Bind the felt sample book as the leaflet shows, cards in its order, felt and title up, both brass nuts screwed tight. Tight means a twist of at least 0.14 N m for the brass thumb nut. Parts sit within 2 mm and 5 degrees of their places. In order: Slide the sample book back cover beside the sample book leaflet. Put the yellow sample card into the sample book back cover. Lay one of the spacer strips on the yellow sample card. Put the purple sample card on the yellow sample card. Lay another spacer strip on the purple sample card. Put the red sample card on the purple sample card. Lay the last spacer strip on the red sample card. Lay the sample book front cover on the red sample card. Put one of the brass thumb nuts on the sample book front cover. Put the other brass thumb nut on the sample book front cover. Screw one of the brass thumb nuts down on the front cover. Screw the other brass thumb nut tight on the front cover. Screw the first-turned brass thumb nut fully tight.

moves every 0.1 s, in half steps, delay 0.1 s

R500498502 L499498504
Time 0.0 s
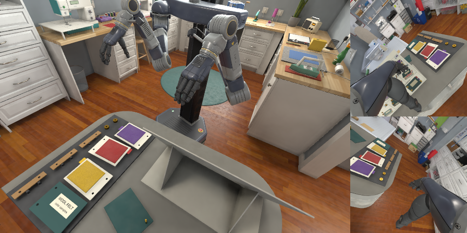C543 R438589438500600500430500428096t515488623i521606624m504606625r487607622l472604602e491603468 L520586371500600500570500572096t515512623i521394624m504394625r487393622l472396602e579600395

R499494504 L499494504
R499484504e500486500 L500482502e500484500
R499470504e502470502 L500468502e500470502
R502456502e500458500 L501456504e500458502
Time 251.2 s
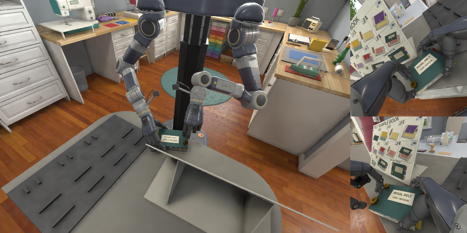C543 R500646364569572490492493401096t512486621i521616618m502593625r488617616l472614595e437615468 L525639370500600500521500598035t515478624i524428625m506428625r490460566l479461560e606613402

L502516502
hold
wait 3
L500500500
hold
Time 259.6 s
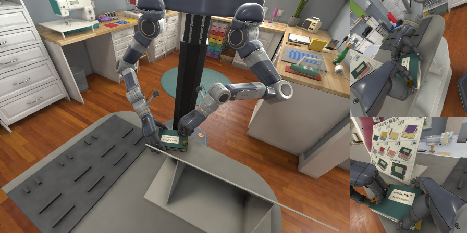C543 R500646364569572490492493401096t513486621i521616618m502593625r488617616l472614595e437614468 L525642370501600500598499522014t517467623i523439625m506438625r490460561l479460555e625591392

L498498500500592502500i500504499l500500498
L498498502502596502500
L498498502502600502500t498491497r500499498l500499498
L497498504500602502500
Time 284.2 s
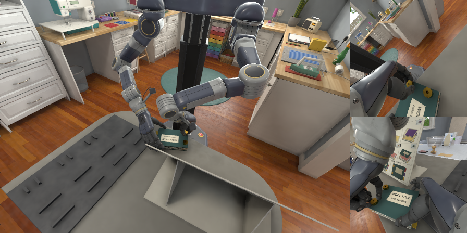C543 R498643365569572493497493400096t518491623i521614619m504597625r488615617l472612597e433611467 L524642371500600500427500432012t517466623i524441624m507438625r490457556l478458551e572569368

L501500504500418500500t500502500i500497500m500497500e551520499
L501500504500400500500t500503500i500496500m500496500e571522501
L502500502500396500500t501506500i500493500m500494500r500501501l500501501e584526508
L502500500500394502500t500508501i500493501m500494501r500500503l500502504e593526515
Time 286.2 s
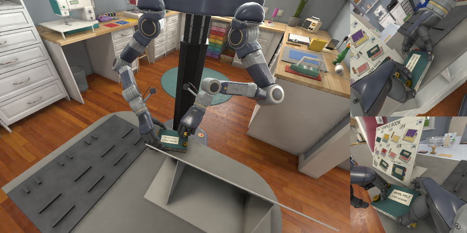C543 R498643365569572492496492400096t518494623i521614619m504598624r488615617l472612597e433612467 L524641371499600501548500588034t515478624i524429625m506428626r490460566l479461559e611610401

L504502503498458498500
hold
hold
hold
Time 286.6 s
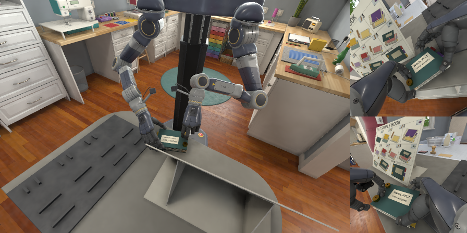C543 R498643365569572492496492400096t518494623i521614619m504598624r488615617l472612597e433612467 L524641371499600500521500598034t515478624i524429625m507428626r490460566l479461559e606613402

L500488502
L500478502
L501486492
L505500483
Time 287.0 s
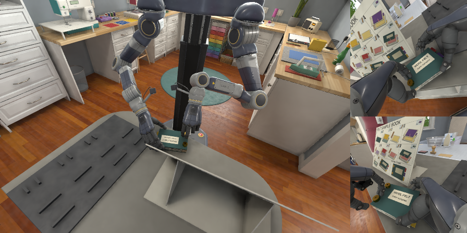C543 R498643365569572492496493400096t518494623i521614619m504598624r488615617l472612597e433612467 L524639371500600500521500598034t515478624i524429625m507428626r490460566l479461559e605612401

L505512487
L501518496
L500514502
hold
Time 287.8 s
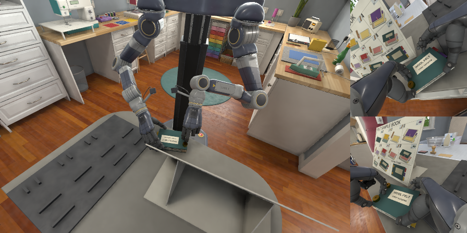C543 R498643365569572492496493400096t518494623i521614619m504597625r488615617l472612597e433611467 L524642368500600499521501598027t515474625i524431626m507432626r490460566l479461559e606613402

L500512508502508498500t500497499i499502499m499499499
L501512504502544498500t501494497i499501498m499497498r500500497l500500498e547474490
L500512502502582498500t501494497m499499498e582444477
L502510500502600498500t501488497i500506499m500506499r500500497l501500497e589420468
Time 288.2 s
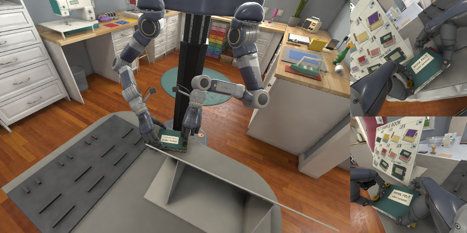C543 R498643365569572492496492400096t518494623i521614619m504597625r488615617l472612597e433612467 L524642369500600500542500591018t516469624i523437625m506436624r490460564l479461558e614607399

L504510503500604500500r500500497e575404457
L504510503500596500500t499489498m500505499l501499498
L504510503502588500500t496490498m500504499r500500497l500500498
L502510502502582500500
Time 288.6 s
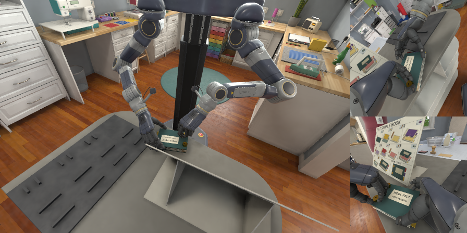C543 R498643365569572492496493400096t518494623i521614619m504597625r488615617l472612597e433612467 L524642370500600500592500540011t520466623i523441624m506439624r490460561l479460556e626585389

L502510500500580500500t494491497m500505498r500499497l500500498
L502510500500580500500
L502510502500584500500m500504499r500499498l500499498
L502510502500590500500
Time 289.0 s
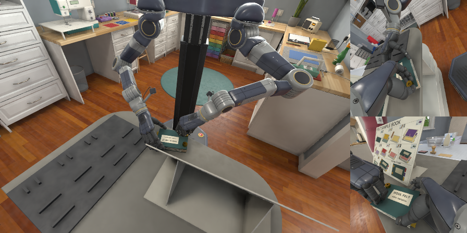C543 R498643365569572492496493400096t518493623i521614619m504597625r488615617l472612597e433612467 L524642370500600500598500482011t520467624i523442624m505439624r490459558l479460553e621578382

L502510502500598500500t494490497r499499498l500499498
L502510502500604500500e414498459
L500510502500606500500e402486457
L500510502500606500500e395482462
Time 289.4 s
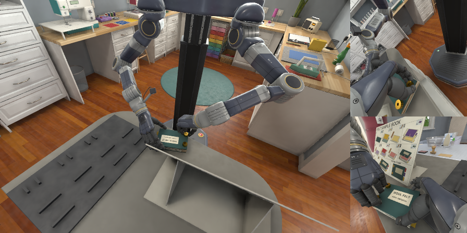C543 R498643365569572492496493400096t518493623i521614619m504597625r488615617l472612597e433612467 L525642370500600500569500427011t519467624i523442624m505440624r490458556l479459551e610579376

L500510502500606500500e394480470
L500510502498606500500t491488496m501503499r500499500l500499500e395480476
L499508504498606500500t488489496e401480485
L497508504500606500500e408480493
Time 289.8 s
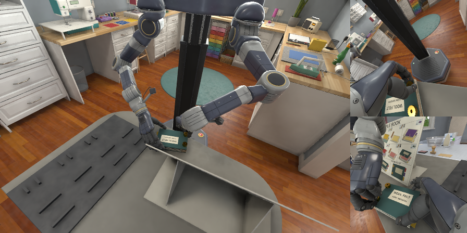C543 R498643365569572492496493400096t518493623i521614619m504597625r488615617l472612597e433612467 L525642370500600500489500401008t525465623i523444623m506441624r490458556l478458551e585573368

L495508503500608500500t491492497i500501500m500503499e417478499
L495506503500592500500e437482500
L493506505502550500500
L495504505500516500500
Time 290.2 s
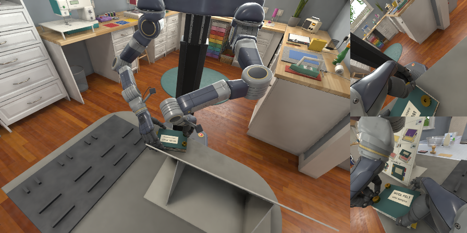C543 R497643365569572492496493400096t518493623i521614619m504597625r488615617l472612597e433612467 L525642369500600500429500430000t525458621i523444624m506442622r490457556l478458551e573569368

hold
L497506506500502502500
Lt493499500i500499500m500501500
L497504506t492506502i500494501m500496501r500501502l500501501
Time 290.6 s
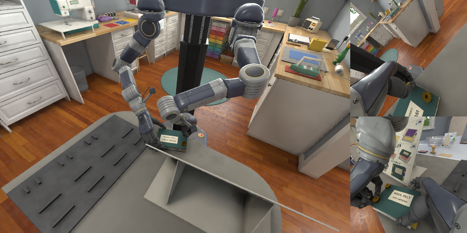C543 R497643365569572492496493400096t518493623i521614619m504597625r488615617l472612597e433612467 L525642369500600500427500432000t525458621i523445624m506442623r490457556l478458551e572569368

L497502506t490516504i501487502m500489503r500501504l501502505
Lt490520504i501485502m501486503r500502506
Lt490521503m501487502r500501504
Lt490520502i500495500m501489502l500500502
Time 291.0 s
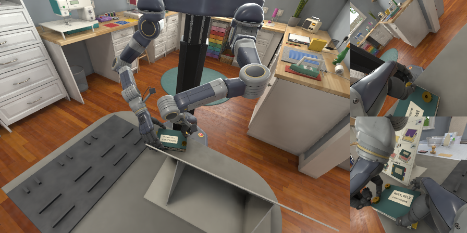C543 R497643365569572492496493400096t518493623i521614619m504597625r488615617l472612597e433612467 L525642370500600500427500432025t521469623i524429626m506430625r490459562l479460556e572569368

Lt490517501m500495501r500500502l500500502
Lt491515501m499500500
L500504502t492513500m500502500r500500502l500500502
L498498502r500500502
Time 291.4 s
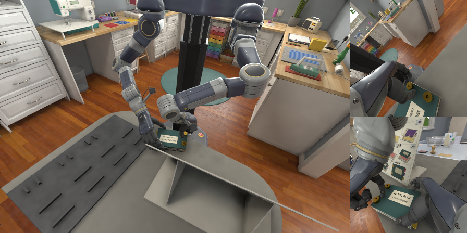C543 R497643365569572492496493400096t518492623i521614619m504597625r488615617l472612597e433612467 L525642370500600499427500432039t513481624i524428625m506426626r490459564l478460558e573568368

L498490500t496508500r500500502
L500482500t501498501l500501501
L502482502500484500500t505492501
L502490502500444500500t505491500e531506500
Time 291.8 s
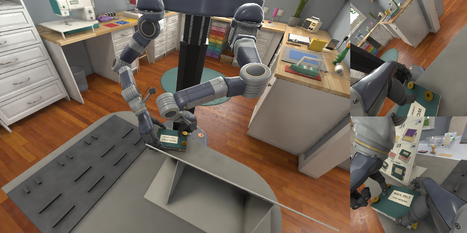C543 R497643365569572492496493400096t518493623i521614619m504597625r488615617l472612597e433612467 L524639370500600500430500429043t511485625i524428625m507427626r490459566l478461560e573568367

L502498502500408500500t504494500l501500500e555518500
L502500502500394500500e575524504
L502500502500394500500e588526508
L502500502500394502500e595526516
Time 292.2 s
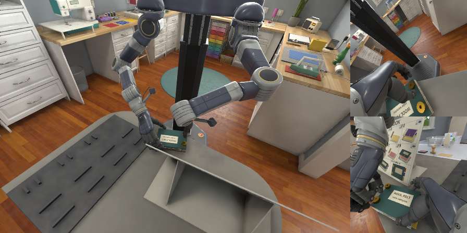C543 R497643365569572492496493400096t519493623i521614619m504597625r488615617l472612597e433611467 L524639370501600500496500400037t515479625i524428625m507427626r490459566l479461560e588572368

L502500502500394502500e601526525
L500498500500394502500e600522531
L500500500500394502500e597520539
L502500500500394500500e591512544
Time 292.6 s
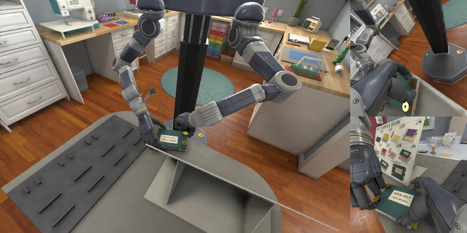C543 R497643365569572492496493400096t519493623i521614619m504597625r488615617l472612597e433612468 L524639369501600500568499427037t515479625i524428625m507427626r490459566l479461560e610577375

L502498500500398500500e580500541
L502500502500408502500e563490532
L500500502500416502500
L500498502500424500500
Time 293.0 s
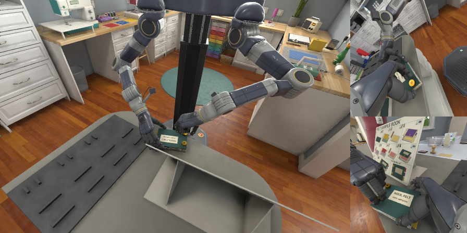C543 R498643365569572492496493400096t519493623i521614619m504597625r488615617l472612597e433611467 L524639369501600500598499482037t515479625i524428625m507427626r490459566l479461560e621576381

L500498502500428500500
L501500504500428500500
L502500502500428500500
L500500500500420500500
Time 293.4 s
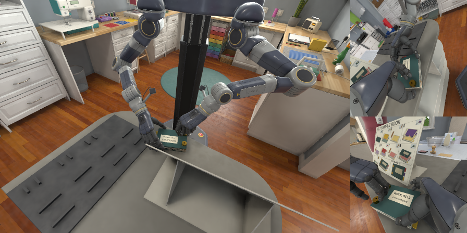C543 R498643365569572492496493400096t519493623i521614619m504597625r488615617l472612597e433611467 L524639370501600501591499541037t515479625i524428625m507427626r490459566l479461560e626579386

L501500496498404500500
L501498496498394500500
L500498498498392500500
L502500500498416498500e418560505
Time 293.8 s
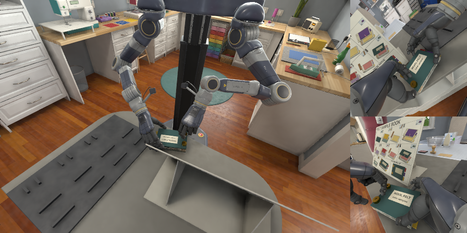C543 R497643365569572492496493400096t519493623i521614619m504597625r488615617l472612597e433611467 L524638369499600500539500592037t515479625i524428625m507427626r490459566l479461560e613601392

L504502503500458498500
hold
hold
hold
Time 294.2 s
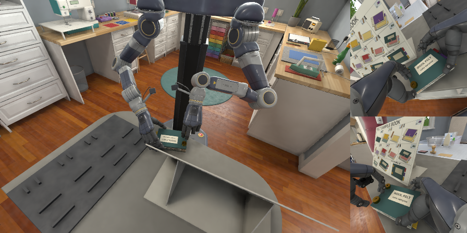C543 R498643365569572492496493400096t519493623i521614619m504597625r488615617l472612597e433611467 L524639369499600500521500598037t515479625i524428625m507427626r490459566l479461560e608604392

hold
Rt499502500m500498500 L501486494500492498500
Rt500501500m500499500 L500474488500482498500
R502500502t500499500i500501500m500501500r500501499l500501499 L496480479500474500500
R501500504500502500500t500497499i500503498m500502500r500503498l500502498 L495492471498466500500
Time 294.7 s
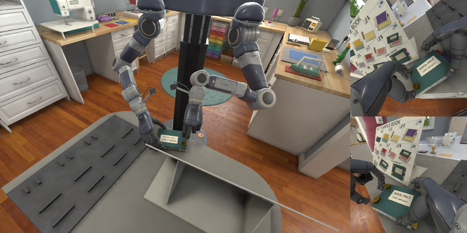C543 R497643365569572492496493400096t519493623i521614619m504597625r488615617l472612597e433611467 L524635367500600501513499599037t515479625i524428625m507427626r490459566l479461560e603604390

R499504506498510500500t499496498i500504497m500504500r500504497l500504497 L495496471498462500500
R499508508496516499500t499495497i500505496m500504500r500505497l500504496e515506527 L497498471500462500500e460498486
R499504506496512499500t496491496i500503498m500513497r500503498l500502499e507502518 L498500469500464500500
Ri500499501m500514496r500500501l500498502e501500504 L496502469500464500500
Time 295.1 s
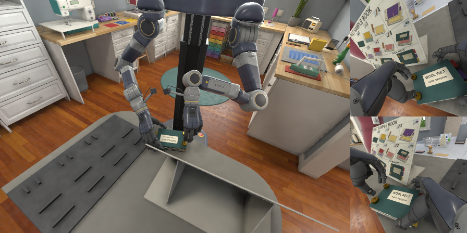C543 R497644366568572486489492401096t519487620i521619616m504603624r488619613l472616593e435612472 L523635360500600501485499599037t515479625i524428625m507427626r490459566l479461560e594604387

Rt498495499i500496503m500510497r500497503l500496504 L497506475500470500500
Rt499498500i500495503r500495504 L497508481498476500500
R502498502 L500508492
Rt499499500i500498501 L500506498
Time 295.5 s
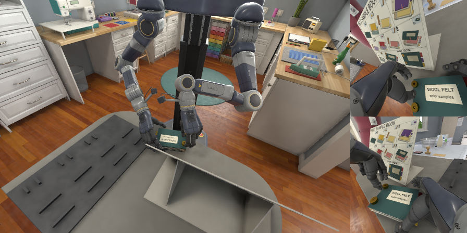C543 R497645366568572485488491401096t516481618i521616618m504614621r488617616l472613596e435612472 L522636355500600500466500594037t515479625i524428625m507427626r490459566l479461560e589604386

L502504500500500500500
L502502502
hold
L500500502
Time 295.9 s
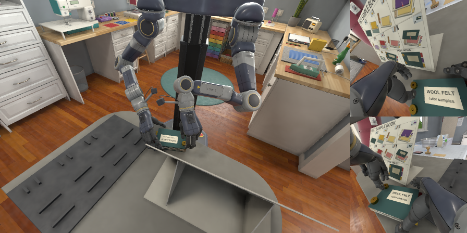C543 R497644366568572485488491401096t515480619i521614619m504614621r488615617l472612597e435612472 L522637355500600500464500593037t515479625i524428625m507427626r490459566l479461560e588605387

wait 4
L502498500
hold
hold
L502498502
hold
hold
Rt500502501m500493501
Rt501509504
Rt501505502m500493501
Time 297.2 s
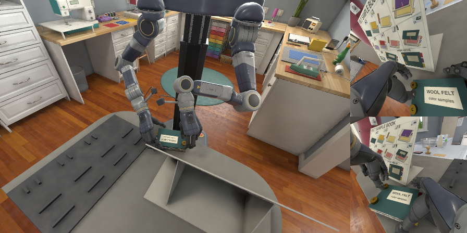C543 R497644366568572485488491401096t515480619i521614619m504613621r488615617l472612597e435612472 L522637355500600500464500593037t515479625i524428625m507427626r490459566l479461560e588605387

Rm500493501
Rt500500501m500494501
Rt500501501m500495501
Rt500502501m500495501
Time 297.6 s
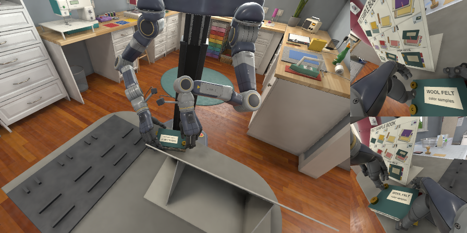C543 R497644366568572485488491401096t515485622i521614619m504603623r488615617l472612597e435612472 L522637355500600500464500593037t515479625i524428625m507427626r490459566l479461560e588605387

Rt501504501
Rm500495501
Rm500495501
hold
Rt500503501
hold
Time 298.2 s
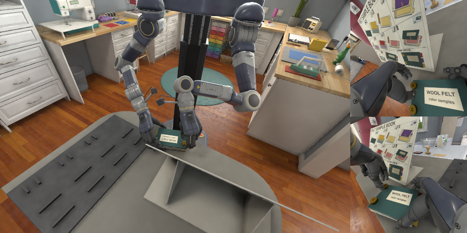C543 R497644366568572485488491401096t517487622i521614619m504600624r488615617l472612597e435612472 L522637355500600500464500593037t515479625i524428625m507427626r490459566l478461560e588605387

Rt500504501 Le495514513
Le491528527
Le487532534
Le489524526
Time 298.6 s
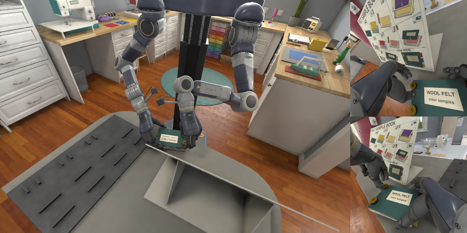C543 R497644366568572485488491401096t517487622i521614619m504600624r488615617l472612597e435612472 L522637355500600500465500593037t515479625i524428625m507427626r490459566l478461560e587608389

Rt500504501
hold
hold
L502506502
L502514502
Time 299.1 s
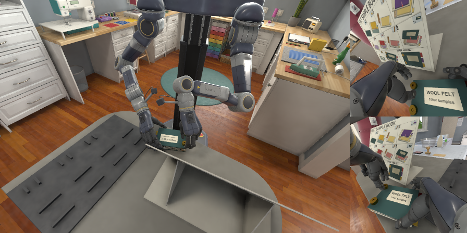C543 R497644366568572485488491401096t517487622i521614619m504600624r488615617l472612597e435612472 L522637355500600500465500593037t515479625i524428625m507427626r490459566l478461560e586611393

L500518502
L500516502
L499510504
hold
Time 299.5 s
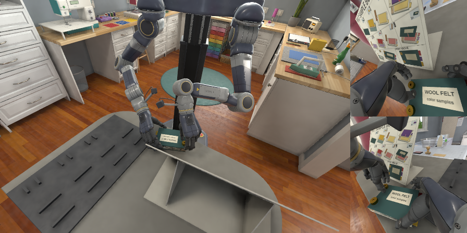C543 R497644366568572485488491401096t517487622i521614619m504600624r488615617l472612597e435612472 L522641355500600500465500593037t515479625i524428625m507427626r490459566l478461560e586612395

hold
hold
L502500500t500491500i500508500m500509500
L502504502t500488500i500512500m500513500
Lt500488500i500512500m500513500
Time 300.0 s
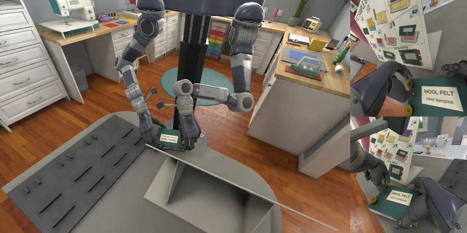C543 R497644366568572485488491401096t517488622i521614619m504599624r488615617l472612597e435612472 L522642355500600500464500593023t515473625i524434626m507434626r490459566l478461560e586612395

Rt500505501 L502502502500506500500t500496499i500502499m500502499
L502504500500542500500t501489497i499504499m499505498r500500498l501500498
L502504500500580500500t501484496i499507498m499508497r500500497e578502519
Rt499505501 L504502503500598500500t499495500i500504500m500504500r500500501l501500500e594492518
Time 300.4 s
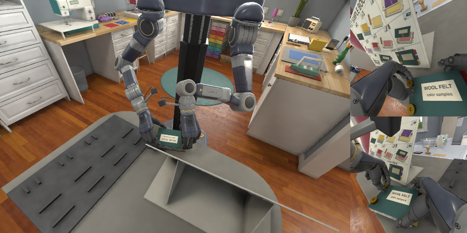C543 R497644366568571485488491401096t517489622i521614619m504600624r488615617l472612597e435612472 L522641355500600500494500600014t516468624i524439625m506439625r490460564l478461558e594613397

L502504502500604500500t499500500i500501500m501500500e595482514
L499506504500604500500t500495498i499503499m501503499r500500501e589470505
Rt500504501 L499506504500602502500t501488496i499506498m500507497r500500497l501500498e577454490
L499504504500600502500t500496500i499503500m500502500r499500500l500500501
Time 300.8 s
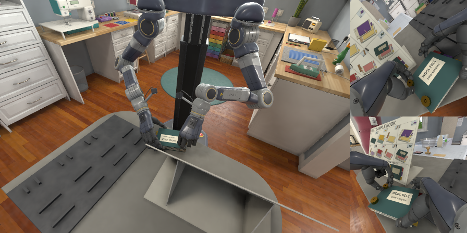C543 R497644366568572485488491401096t517489622i521614619m504600624r488615617l472612597e435612472 L522641355500600500564500577014t516468624i525439625m506440625r490460565l479461559e613606397

Rt500506502 L499504506502598500500t500495499i499502499m500502499l500500501
L501506504502594500500t500492498i498504499m500504499r500500499l500499499
Rt500503501 L501506504502592500500t500485496i498508498m500508497r500500497l501499497
Rt499502500 L501504504500592502500
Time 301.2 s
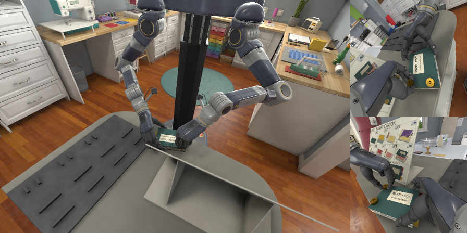C543 R497644366568572485488491401096t517490623i521614619m504600624r488615617l472612597e435612472 L522641355501600500597499525013t516468624i525439626m505440625r490460565l478461558e618595390

Rm500495501 L501506504500596502500r500500497l501499498
Rt500504501 L499506504502598500500t500499500i499502499m501501500r500500503l501501503
Rt500506501 L499506506502602500500t501496499i497506498m501502499r500500502l501501502
L499506508500604500500t501491497i496509497m501504498r500499499l501500499
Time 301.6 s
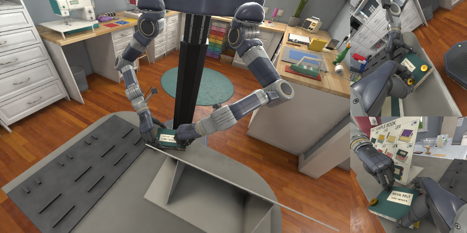C543 R497644366568572485488491401096t517489622i521614619m504600625r488615617l472612597e435612472 L522641355500600500585500448011t516466624i526438626m505442625r490460565l478461559e607588379

Rt500505501 L501504506500604500500r500500497e407464456
Rt500507502 L501506504500604500500t500488496i496511497m501505498r500500497e400460461
Rt500507502 L501506504500604500500t500489497r500500497l501499498e395464472
Rt500506502 L503504505500602498500l501499498e397466483
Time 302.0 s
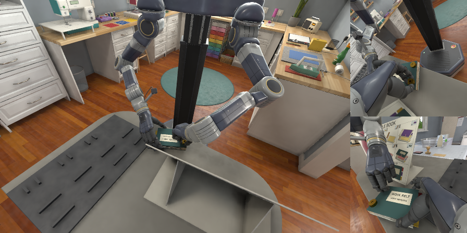C543 R497644366568572485488491401096t517490623i521614619m504599625r488615617l472612597e435612472 L521641356499600500534500406006t516462623i525439626m505444624r490460561l478460556e592582372

Rt500504501m500497500 L504502503500600498500i498510497r500500497l500499498e406468492
Rt500503501 L502502502500568500500t501492497i498509497r500499497l500500498
Rt499502500 L502502502500528500500t500494498i498508498m501502499l500500498
Rt499504501 L504504501t500496499i497507498m501502499l500499498
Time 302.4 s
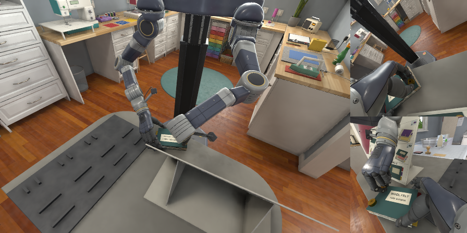C543 R497644366568571485488491401096t517490623i521614619m504598625r488615617l472612597e435612472 L521641356499600500476500403007t516463623i526438626m505444625r491459557l478459553e574575370

Lt499496499r499498499
Rt500505501 Lt500495499r499499500l501500500
Rt500504501 Lt500494498i498506498m501501499r499499501
Rm500495501 Lt500496499i498505499m501500500l501501501
